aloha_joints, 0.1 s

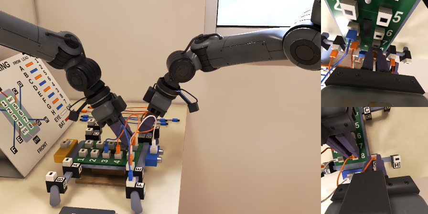R joints 30 1 -56 61 -52 -36 15, 409 133 104, 0 47 -88, 100 1 0, 13. L joints 24 49 -63 93 -48 -9 18, 349 170 96, 0 -52 -86, 100 0 0, 13. Torso joints 662. Base. Camera -389 -10 504, 92 11 -38, 12 -99 0
[0.421, 0.847, -1.099, 1.616, -0.838, -0.159, 0.316, 0.14, 0.528, 0.016, -0.978, 1.073, -0.916, -0.627, 0.256, 0.14, 0.662, 0.000, 0.000, 0.000]

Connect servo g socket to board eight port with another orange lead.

[0.421, 0.850, -1.097, 1.627, -0.839, -0.171, 0.325, 0.00, 0.527, 0.017, -0.977, 1.082, -0.924, -0.637, 0.265, 0.00, 0.662, 0.000, 0.000, 0.000]
